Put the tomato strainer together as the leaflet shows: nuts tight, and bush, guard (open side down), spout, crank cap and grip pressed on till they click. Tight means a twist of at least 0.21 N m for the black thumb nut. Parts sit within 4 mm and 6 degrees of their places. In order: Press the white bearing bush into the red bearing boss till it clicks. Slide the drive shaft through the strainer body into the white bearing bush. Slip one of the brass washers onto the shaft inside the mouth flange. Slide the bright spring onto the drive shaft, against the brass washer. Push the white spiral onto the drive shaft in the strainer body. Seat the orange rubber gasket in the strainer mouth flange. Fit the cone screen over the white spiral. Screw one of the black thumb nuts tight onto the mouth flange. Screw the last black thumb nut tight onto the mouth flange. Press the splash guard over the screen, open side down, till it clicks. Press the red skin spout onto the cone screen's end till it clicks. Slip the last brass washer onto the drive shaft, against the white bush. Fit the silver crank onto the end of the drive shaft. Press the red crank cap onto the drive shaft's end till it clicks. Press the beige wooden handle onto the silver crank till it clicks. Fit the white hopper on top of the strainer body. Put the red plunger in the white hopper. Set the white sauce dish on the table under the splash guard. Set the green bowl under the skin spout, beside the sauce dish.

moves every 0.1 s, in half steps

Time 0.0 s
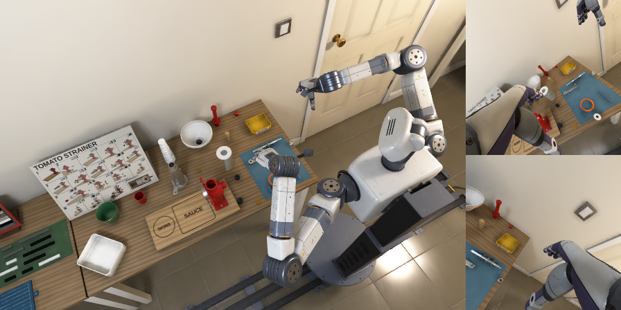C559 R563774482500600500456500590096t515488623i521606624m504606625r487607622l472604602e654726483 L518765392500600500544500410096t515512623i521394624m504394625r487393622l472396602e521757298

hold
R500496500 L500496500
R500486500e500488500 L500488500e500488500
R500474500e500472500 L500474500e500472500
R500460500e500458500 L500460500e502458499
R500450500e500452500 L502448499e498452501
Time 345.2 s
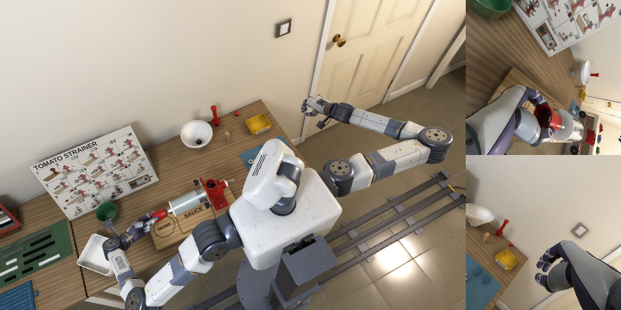C559 R564786473477593530444462573008t515535625i523559625m506559625r490540566l478539560e650730389 L391828368589500545529424442040t515482624i524428625m506427626r490457556l478458551e407778276

L512502505
L509500504
L509500504
L508500503
L508500503
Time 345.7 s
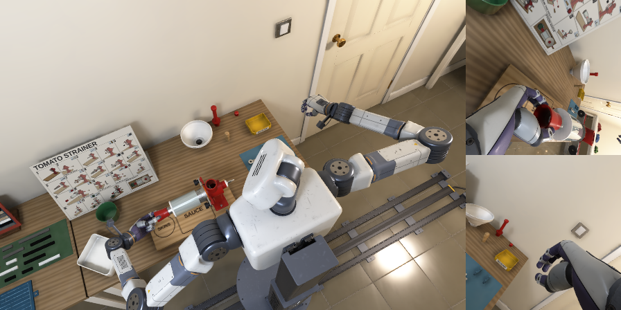C559 R564786473477593530444462573008t515535625i523559625m506559625r490540566l478539560e650730389 L393828369589499545528423442040t515482624i524428625m506427626r490457556l478458551e408779275

L505500502
L508502503
L509502504
L512500505
L511500503
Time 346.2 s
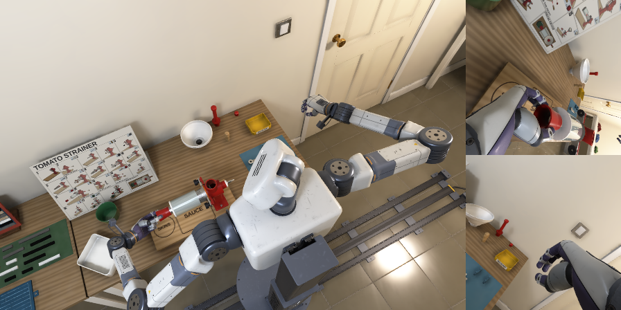C559 R564786473477593530444462573008t515535625i523559625m506559625r490540566l478539560e650730389 L395829370589499545528423442040t516482624i524428625m506427626r490457556l478458551e408779275

L511502503
L510502506
L509500504
L506500503
Lt500481497i498509499m500510497
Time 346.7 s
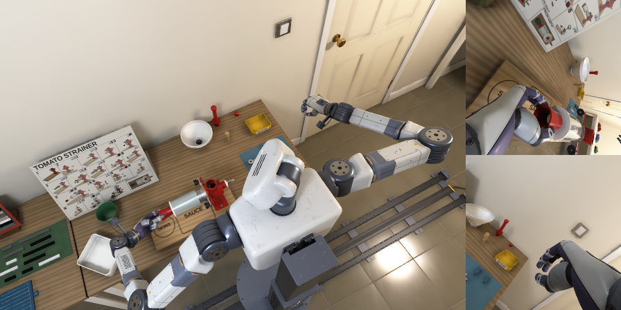C559 R564786473477593530444462573008t515535625i523559625m506559625r490540566l478539560e650730389 L397829371589499545528423442040t516482624i524428625m506427626r490457556l478458551e409779274

L504500503t500478495i498510498m500511496
Lt501476495i498511498m500512496
hold
hold
L500500500
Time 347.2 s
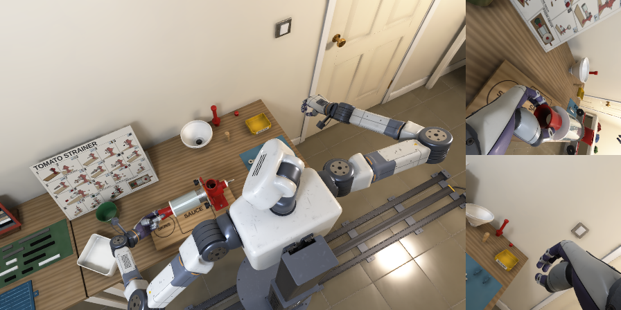C559 R564786473477593530444462573008t515535625i523559625m506559625r490540566l478539560e650730389 L397828371589498545528424442039t516483624i523429625m506428625r490457556l478458551e409779274

hold
hold
hold
R489504501494494492500 L502500499t500483497i499507499m500508498
R475510504486486482500t500494500i500506500m500506500 Lt500495500i500502500m500502500
R447522507476484472500 Lt500501500i500499500m500499500
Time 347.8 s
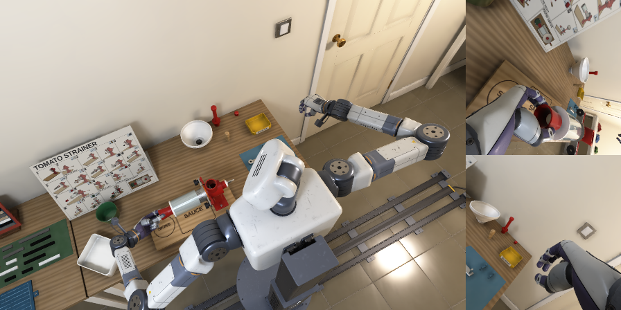C559 R561787473483596523437471572014t515533625i523562625m506562625r490540566l478539560e649730393 L397828371589499545528424442041t516483625i524428626m506427626r490457556l478458551e409779274

R421532509470484464500 L499500498500500500500t500504500i500497500m500497500
R398544508466486457500t500492500i500508500m500508500 L477500490t500505500i500494500m500494500r500500501
R384552501465484453500t500495500i500505500m500505500 L451496483501500506500t499517499i499481499m500482499r500501502l500501501
R376562492466478452500t500488500i500511500m500511500e363528645 L431486493504506525500t499512500m500485500r500502506l501502505
R377570480471470457500t500496500i500504500m500504500 L431474511507512544500t499507500i500490500r500501504l500502504
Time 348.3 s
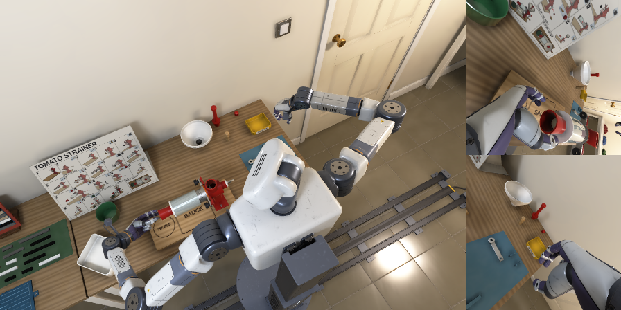C559 R536800472518598495424517563037t515521625i523573625m506573625r490540566l478539560e626738425 L388827369590507543534428440073t515498624i523409625m506410625r490459560l478460554e407778276

R390580458484458470500t500487500i500512500m500512500 L449462528511518560500m500498500l501501506
R413588437496446488500t500496500i500503500m500503500 L473454539512520568500t500499500r500502503
R449588418507440510500t500486500i500513500m500513500 L492444538512520571500r500502504l501500504
R474582406516438526500t500496500i500503500m500503500 L501432533513520572500l500500502
R496576396518440536500t500487500i500513500m500513500 L507420521512520571500r500500502
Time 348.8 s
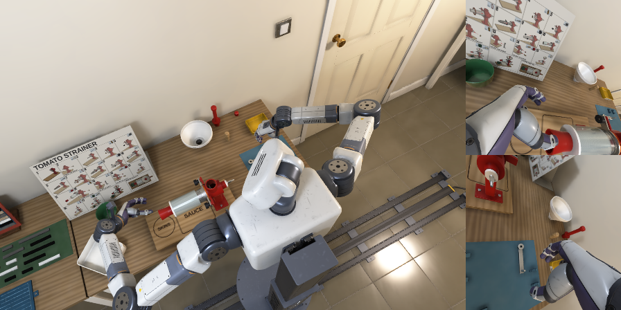C559 R520821455519598507404517523060t515509625i524584626m506585626r490540566l478539560e612747435 L382816377579553532556461426073t515497625i524409626m506409625r490461565l479461559e401768275

R506572389518442540500t500495500i500504500m500504500 L512410514513520570500r500499501
R509570383516452539500t500487500i500513500m500513500 L514406509513520570500r500499501
R505570378511466535500t500493500i500507500m500507500 L516408510513520570500r500499501
R493562382504484525500t500489498i500511499m500512499 L514412518512522568500
R480556391497500515500t500493498 L509420527512522568500
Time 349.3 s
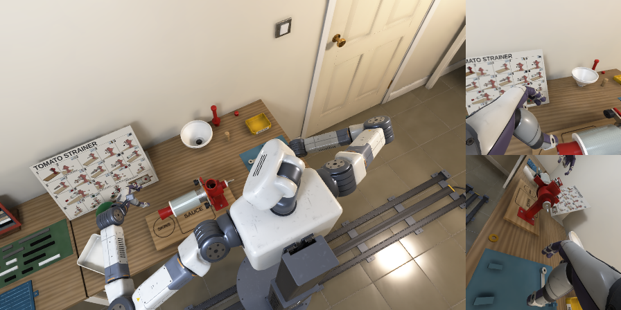C559 R519837428489598518401490494092t515494624i524601625m506601625r490540566l478539560e623757424 L384795380541587529552504415073t515497625i524409626m506409625r490460566l478461559e402759267

R465554390489518506500t500492498i500506499m500508500 L507436535512522568500e492482502
R455554386483532498500i500504499 L506454537512520568500
R451548392478542491500e450616456 L508472528512520568500
R453544405477546487500e440608457 L508486516513520565500
R461548428480538488500 L505496506509514543500
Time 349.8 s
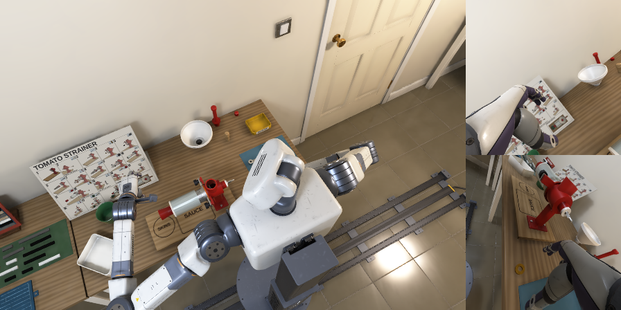C559 R508850402497600504403496525096t515488623i524606624m506606626r490540566l478539560e615783413 L384786387494593536524536410073t515497625i524409626m506409625r490460566l478461559e402757267

R473550451486526491500
R486538478
R496516493499504498500 L500502500500500500500
hold
hold
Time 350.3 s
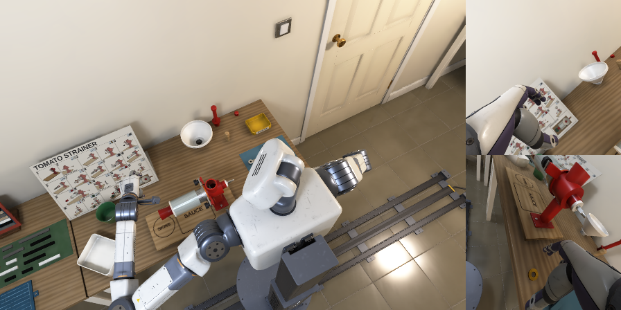C559 R506856397500600500405500533096t515488623i524606624m506606626r490540566l478539560e609792408 L384786387491593536522537410073t515497625i524409626m506409625r490460566l478461559e402758266

hold
hold
hold
R498500501 L498500501
R498500501 L498500501
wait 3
Ri499500500m500496500
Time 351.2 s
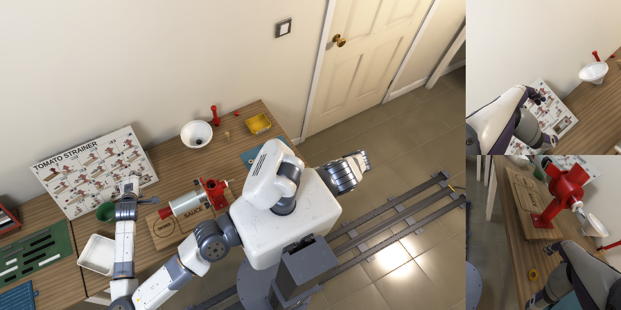C559 R506856397500600500405500532096t515488623i524606624m506606626r490540566l478539560e609792409 L383786387491593536522537410073t515497625i524409626m506409625r490460566l478461559e402758266

Ri496500500m499478496
Ri494500500m498451480
Ri493500499m500446458
Rm501464456
hold
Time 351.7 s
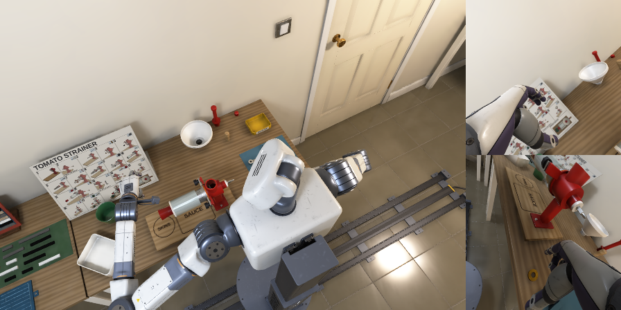C559 R506856397500600500405500532071t515488623i516602625m506545581r490540566l478539560e609792409 L384786387491593536522537410073t515497625i524409626m506409625r490460566l478461559e402758266

Ri499503499
Rm500500496
Ri500503499
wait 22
Rt500502501i500499500
Rt500516501i500489501
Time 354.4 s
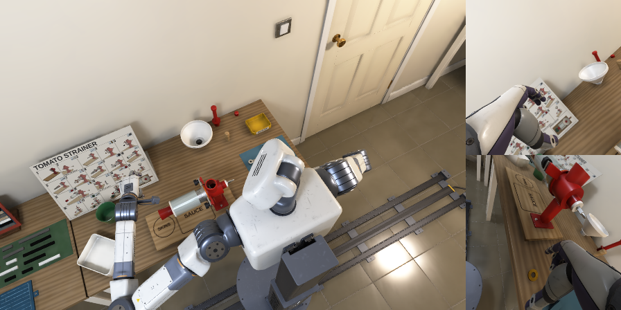C559 R506856397500600500405500532070t515489623i515604624m506544574r490540566l478539560e609792409 L384786387491593536522537410073t515497625i524409626m506409625r490460566l478461559e402758266

Rt500517500i500488502
Rt500513498i500485495
Rt500508493i500487489
Rt501511485i501487483
Rt501509485i501490487
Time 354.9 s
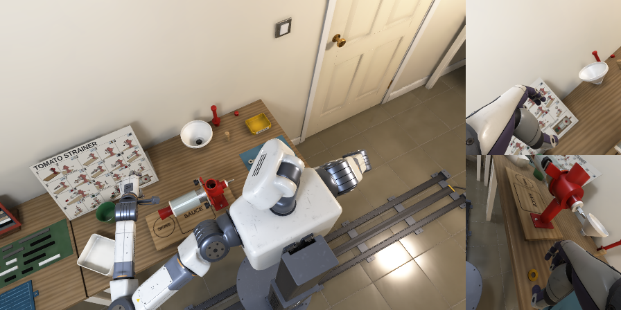C559 R506856397500600500405500532033t516513613i516579611m506544574r490540566l478539560e609792409 L384786387491593536522537410073t515497625i524409626m506409625r490460566l478461559e402758266

Rt501509490i500497494
Ri500497499
Rt500503499i500497500
Rt500502499r500500499l500500499
Rt500507498i501494498m501500497r500500497l501500497
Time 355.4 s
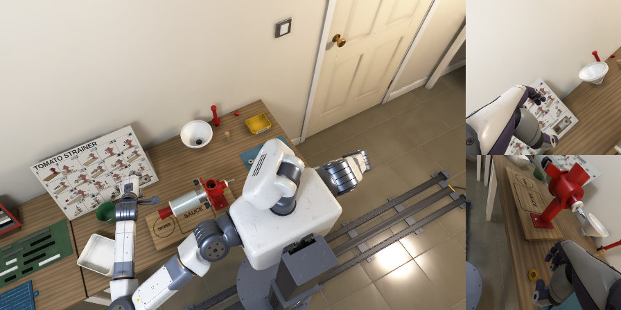C559 R506856397500600500405500532024t516520606i516574608m506544574r490540566l478539560e609792409 L384786387491593536522537410073t515497625i524409626m506409625r490460566l478461559e402758266

Rt500502499i501497499m500500499r500500499l501500499
R500510500t500499500i500501500m500500501r500500501l500500501
R501528502
R503542501l500500501
R501544502
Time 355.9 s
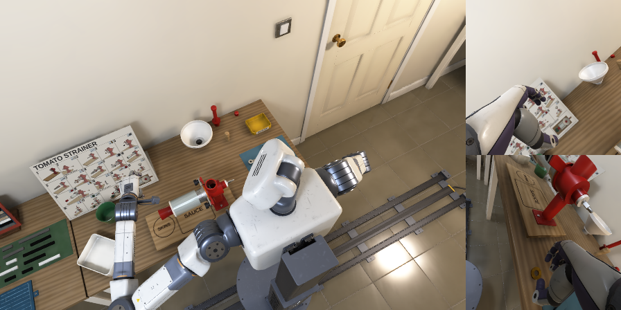C559 R506861397500600500405500532023t516521606i517573607m506544575r490540566l479539560e608793407 L384786387491593536522537410073t515497625i524409626m506409625r490460566l478461559e402758266

R501542502
R500540500
R500530500
hold
hold
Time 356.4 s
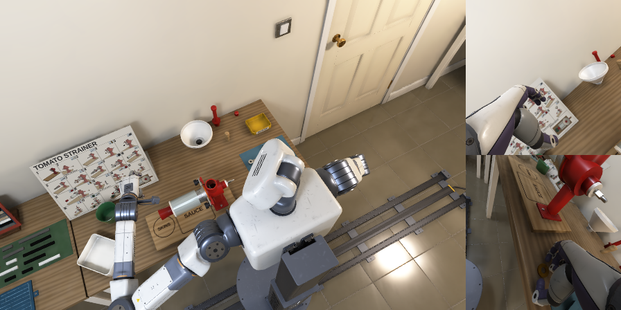C559 R506868398500600500405500532023t516520606i517573607m506544575r490540566l479539560e607795405 L384786387491593536522537410073t515497625i524409626m506409625r490460566l478461559e402758266

hold
Ri500501501
R500502500
R500504500
hold
Ri499501501
hold
R502504499499500498500
hold
Ri499502502
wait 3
R500504500
Rt501507500i501494501
R500502500t501512500i501488500
Ri502488500
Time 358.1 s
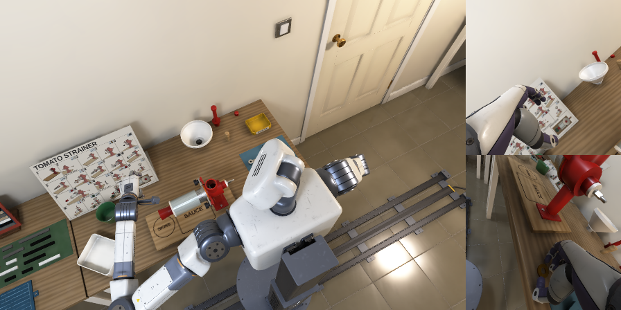C559 R506868398500600500405500533014t517526606i517568608m506544575r490540566l479539560e607795405 L383786387491593536522537410073t515497625i524409626m506409625r490460566l478461559e402758266

Rt500506500i500495500
Rt499496499i500499499m500500499
Rt500498498i501496497m500500497r500500497l500500498
hold
Rt500502499i500496499m500500497r500500497l501500497
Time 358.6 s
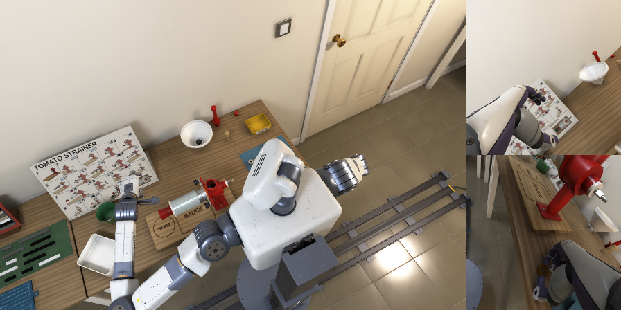C559 R506868398500600500405500533013t517525605i518564607m506544572r490540564l479539558e607795405 L384786387491593536522537410073t515497625i524409626m506409625r490460566l478461559e402758266

Ri500497500m500500497r500500497
Ri500496500m500500497l501500498
Rm500500497r500500497l500500498
Rm500500497r500500497l500500498
R500496500i501496498m500500497l500500498
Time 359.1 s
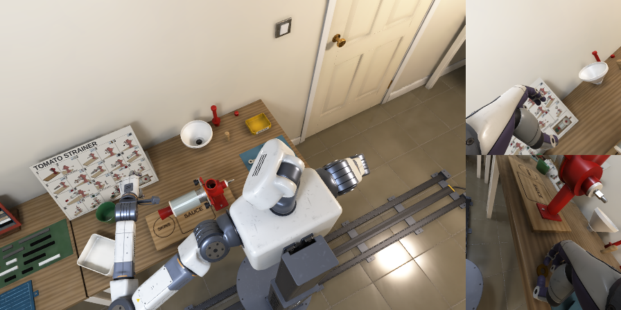C559 R506868397500600500405500532012t517526606i518564608m506544567r491540560l479539555e607795405 L384786387491593536522537410073t515497625i524409626m506409625r490460566l478461559e402758266

R502488499
R501480497t500503499i501495498m500501498r499501499l500501499
R499474498
R497466504494506501500
R493454508485514501500r500501499l500501499
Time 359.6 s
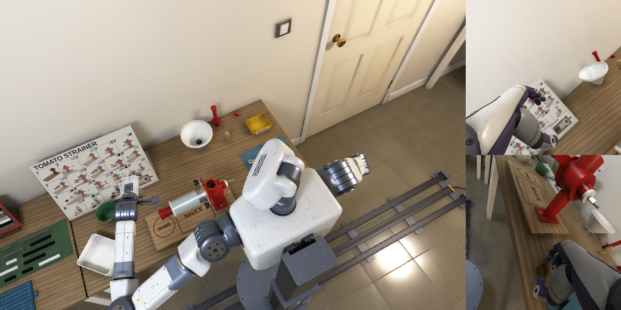C559 R506863397500600499406500534012t518527607i518564608m506545564r490541558l479540553e608794406 L384786387491593536522537410073t515497625i524409626m506409625r490460566l478461559e402758266

R488454515470526502500
R484460522456536502500
R482468525447544502500
R482470525445546503500
R482470525445548503500
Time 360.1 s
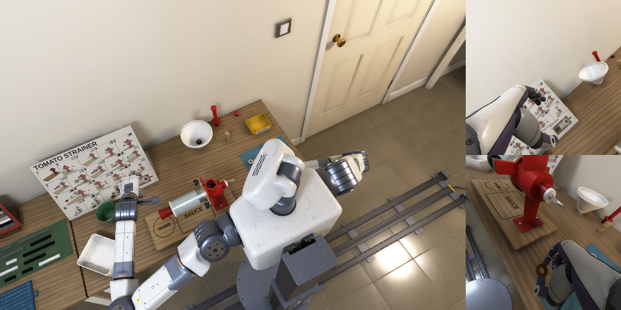C559 R502853401492593465420515558012t518527607i518564608m506545564r490541558l478541552e608791410 L384786387491593536522537410073t515497625i524409626m506409625r490460566l478461559e402758266

R483470524447548502500e499490512
R482470523447546502500
R482470523445548503500
R481470521447548502500
R481470519447548502500
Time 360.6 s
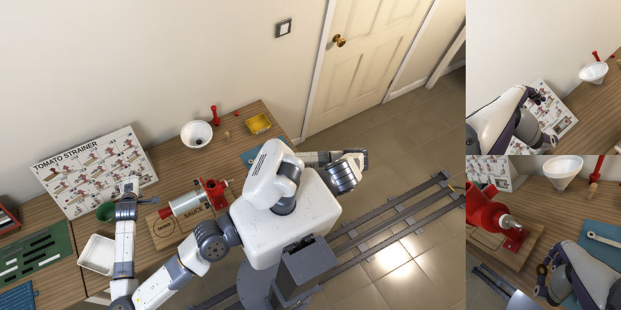C559 R497845405468569435447544572012t518527607i518564608m506545564r490541558l478541552e608790411 L384786387491593536522537410073t515497625i524409626m506409625r490460566l478461559e402758266

R480468517447546502500
R481470516447546502500
R481472516445548503500
R483474515445548503500
R484474517446546505500
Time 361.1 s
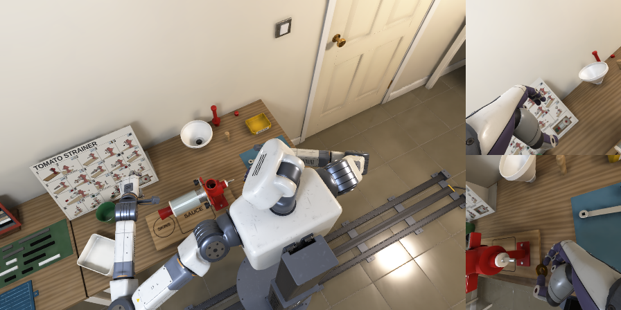C559 R491836409438535430473575561012t518527607i518564608m506545564r490541558l478541552e608792408 L384786387491593536522537410073t515497625i524409626m506409625r490460566l478461559e402758266

R484476517448546504500
R482476514446548505500
R479478511446546505500
R470482502454540506500
R460488492468528503500e478522484
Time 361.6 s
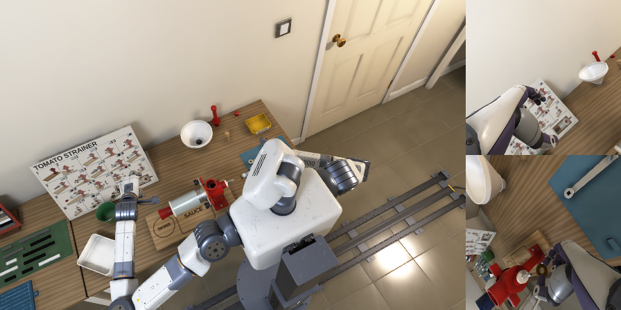C559 R485829413414504450487595530012t518527607i518564608m506545564r490541558l478541552e608796402 L384786387491593536522537410073t515497625i524409626m506409625r490460566l478461559e402758266

R465492489483516502500
R478496493
R495500498498502501500t498502499i501494498r500501500
hold
hold
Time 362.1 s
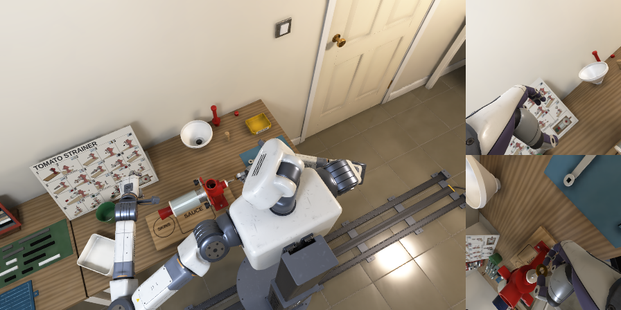C559 R480828412410499456488597523012t517527607i518564608m506545564r490542557l478541552e605799401 L384786387491593536522537410073t515497625i524409626m506409625r490460566l478461559e402758266

hold
hold
R498500496499504503500
R498502492496508509500
R496502488494510510500
R494502492497506506500
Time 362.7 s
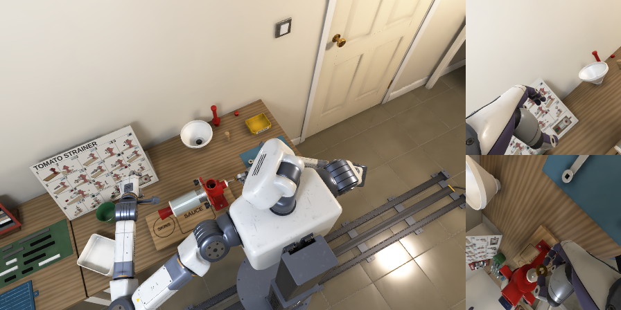C559 R479828411408495460485596522012t517527607i518564608m506545564r490542558l478541552e606800398 L384786387491593536522537410073t515497625i524409626m506409625r490460566l478461559e402758266

R490500494
R492502497
R492500497
R494500497
R493498495
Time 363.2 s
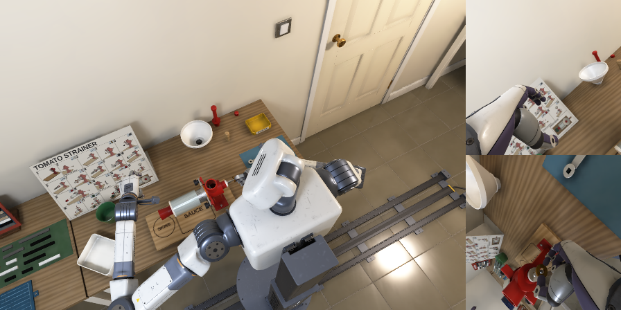C559 R477828410408494461484596521012t517527607i518564608m506545564r490542558l478541552e604801397 L383786387491593536522537410073t515497625i524409626m506409625r490460566l478461559e402758266

R491500496
R488500495
R488500495
R488500495
R488500495
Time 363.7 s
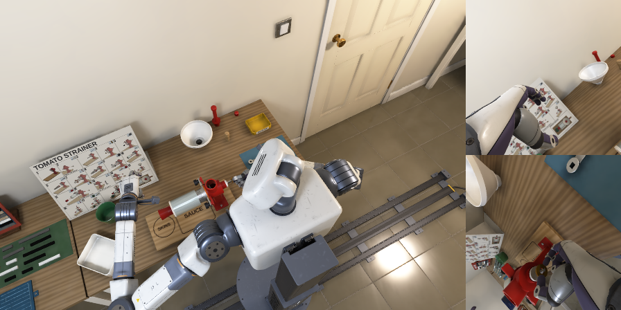C559 R475828408408494461484596521012t517527607i518564608m506545564r490542558l478541552e602802397 L383786387491593536522537410073t515497625i524409626m506409625r490460566l478461559e402758266

R488500495
R490500494
R490500494
R488502495
R491502496
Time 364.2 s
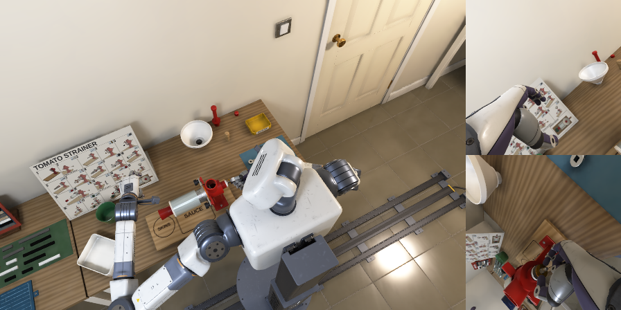C559 R472828407408494461484596521012t516527607i518564608m506545564r490542558l478541552e600804396 L384786387491593536522537410073t515497625i524409626m506409625r490460566l478461559e402758266

hold
hold
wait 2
Rt500501499i501496498
Ri500499500
Rt500499500i500501500
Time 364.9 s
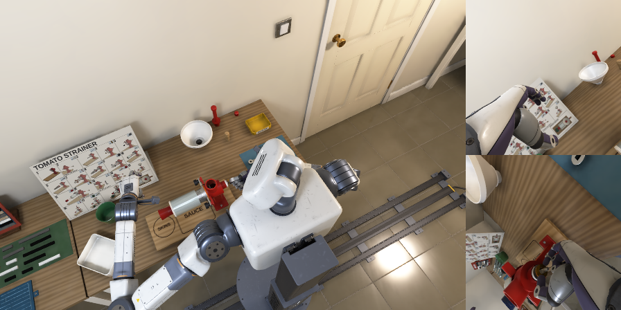C559 R472828407408494461484596521012t517527607i518564609m506545564r490542558l478541552e599804396 L384786387491593536522537410073t515497625i524409626m506409625r490460566l478461559e402758266

Rt499496501i499504500
Rt499494500i499507499m500500501
Rt500491501i499511499m500499505r500500503l500500502
Rt500494499m500500506r500500504l500500503
Rt500497499i499504500m500500506r500499503l500500503
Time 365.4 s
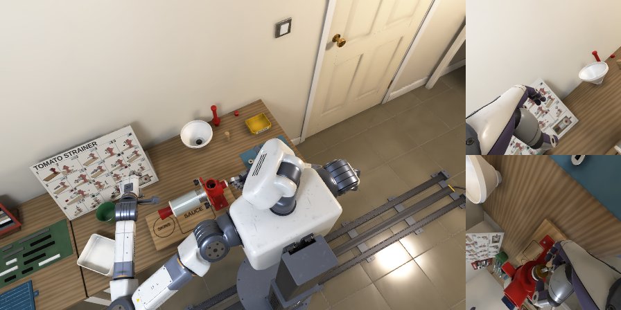C559 R472828407408494461484596521027t516518607i517575608m506544570r490542561l478541555e599804396 L384786387491593536522537410073t515497625i524409626m506409625r490460566l478461559e402758266

Rm500499505r500500502l501498504
Rr500500502
Rr500500502l501499503
Rm500500501r500500502l500500502
R505500504r500500502
R527500518502498499500
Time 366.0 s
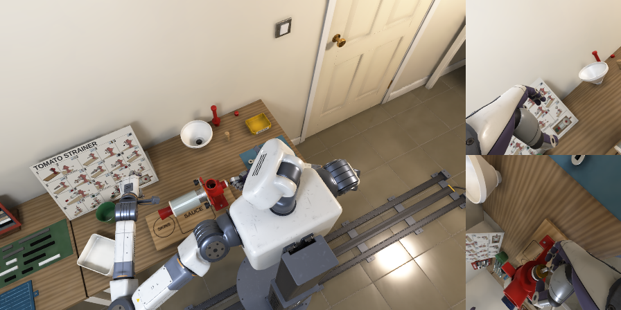C559 R472828407408494461484596521026t516518607i516575608m506543574r490542564l479539559e599804396 L384786387491593536522537410073t515497625i524409626m506409625r490460566l478461559e402758266

R550500535510492497500t499495504i499507505r500499501
R557502549529480492500t499494505i499508506
R549504560549468486500t499495503i499505503r500499501
R537508562561462482500t500494508i500504509
R531512560566462479500t500494509i500505508
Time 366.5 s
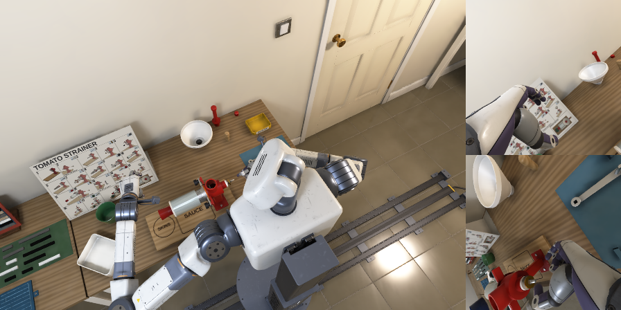C559 R484830418417515446486588545037t515511613i515583615m506543574r490540566l479539559e606795406 L384786387491593536522537410073t515497625i524409626m506409625r490460566l478461559e402758266

R531516556565464478500t500491511i500509510
R535520559567466477500t500495507i500505505
R538526561566468475500t501491504i500506503
R537530564567470472500t501496502
R531526565565472469500t501491501i500509500e492478529
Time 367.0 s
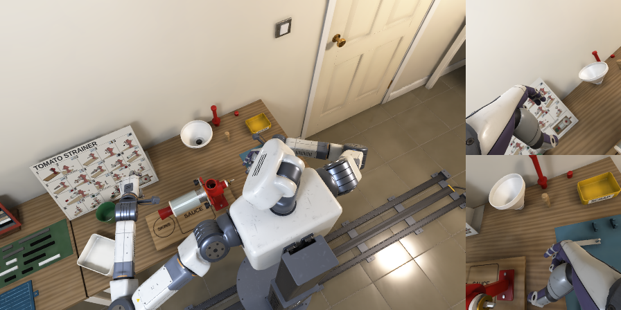C559 R493837433442561446482555582055t516499625i515594625m506543574r490540566l479539559e606788415 L384786387491593536522537410073t515497625i524409626m506409625r490460566l478461559e402758266

R524522560563470465500t499496500i500504500
R514514553561470462500t499491498i500509498
R506510546559468461500
R498506544558468459500
R495510539553470459500
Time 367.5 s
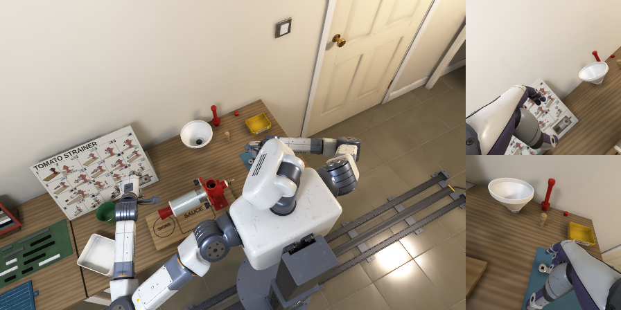C559 R498842447478595477469516594070t515489623i515606624m506543574r490540566l479539559e599785421 L384786387491593536522537410073t515497625i524409626m506409625r490460566l478461559e402758266

R493522530546474463500
R495532521535480471500
R497526511519490484500e479504507
hold
hold
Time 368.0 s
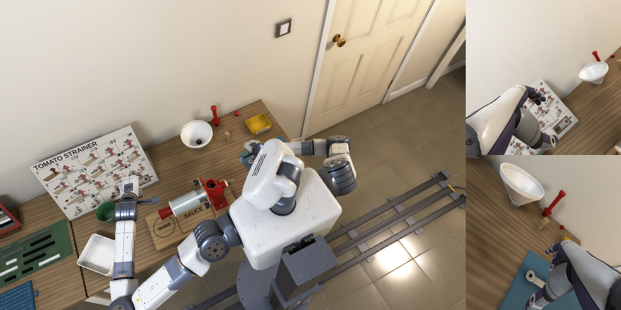C559 R498847453500600500458500591071t515488623i515606623m506543574r490540566l479539559e591787424 L383786387491593536522537410073t515497625i524409626m506409625r490460566l478461559e402758266

R501500497500500500500
hold
hold
Ri501500500
Ri502500500m500500503
Ri504500501m499504520
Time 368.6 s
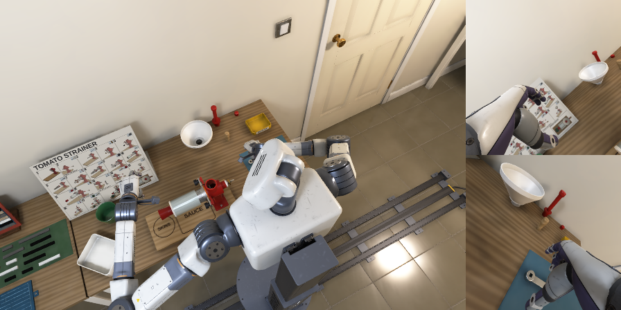C559 R498847453500600500458500591071t515488623i516606624m506543575r490540566l479539559e591787424 L384786387491593536522537410073t515497625i524409626m506409625r490460566l478461559e402758266

Ri506500501m499519540
Ri507500501m500549544
Rm501557529
Rm501535510
Rm501519500
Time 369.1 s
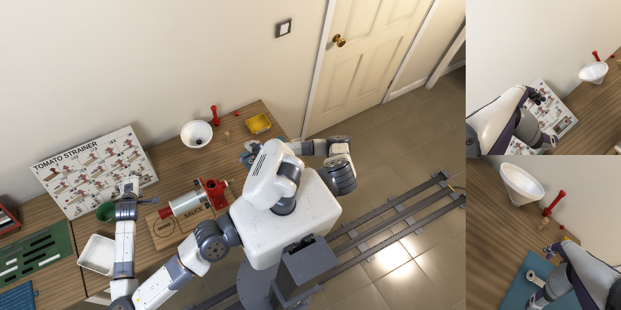C559 R498847453500600500458500591096t515488623i524604625m506599626r490540566l479539559e591787424 L384786387491593536522537410073t515497625i524409626m506409625r490460566l478461559e402758266

hold
hold
Rm500502500
hold
hold
R500522500t500511501i500493500m500493500
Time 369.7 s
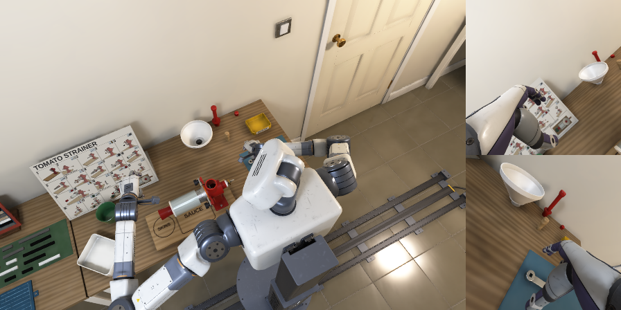C559 R498848453500600500458500591096t515488623i524604625m506606625r490540566l479539559e591787424 L384786387491593536522537410073t515497625i524409626m506409625r490460566l478461559e402758266

R500544500t500516502i500488501m500488500
R499558498t500514501i500488500m500488500
R498554501501500502500t500511500i500489500m500488500
R499544503t500510500i500489500m500488500
R501534502t500512500i500489500m500488500
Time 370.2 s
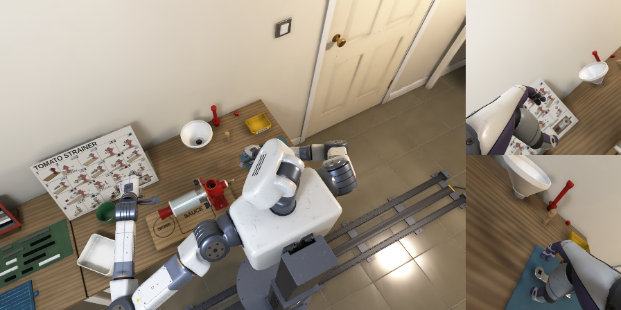C559 R498860453500600500458500591060t515510625i524584626m506586625r490540566l479539559e590791421 L384786387491593536522537410073t515497625i524409626m506409625r490460566l478461559e402758266

R500520500t500509500i500490500m500488500
R500510500t500506499i500498499m500497499
R500504500t500501500i500497500m500496500
Rt500505499i500495499m500496499
Rt501515497i499489499m500490498r500500497l500500498
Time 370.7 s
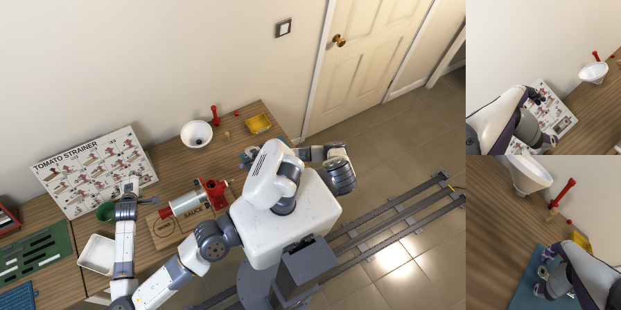C559 R498862453500600500458500591041t515519624i524574625m506576625r490540566l479539559e589792420 L384786387491593536522537410073t515497625i524409626m506409625r490460566l478461559e402758266

Rt500503500i500499500m500499500r499500500l501500500
Rt501509499i500496500m500495500r500500499l500500499
Rt499504502i501493501m500493502r500500502l500500501
Rt500508501i500490501m500489501
Rt499495500i500489500m500489500
